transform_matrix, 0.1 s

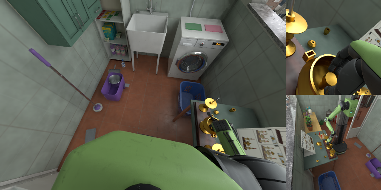R 343 -469 176, 4 -2 -100, 42 -91 3, 33, tips 15 23 124, 23 70 126, 6 71 125, -10 41 64. Base. Camera 114 12 886, 47 9 -88, 18 -98 0
matrix: 0.908 0.416 0.037 0.343 0.417 -0.909 -0.021 -0.469 0.024 0.035 -0.999 0.176; gripper: 0.033; thumb: 0.015 0.023 0.124; index: 0.023 0.070 0.126; middle: 0.006 0.071 0.125; ring: -0.010 0.041 0.064
base: 0.000 0.000 0.000

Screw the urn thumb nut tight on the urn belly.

matrix: 0.734 0.679 0.005 0.343 0.676 -0.731 -0.086 -0.469 -0.055 0.067 -0.996 0.176; thumb: 0.015 0.023 0.125; index: 0.024 0.070 0.126; middle: 0.006 0.073 0.126; ring: -0.010 0.041 0.066
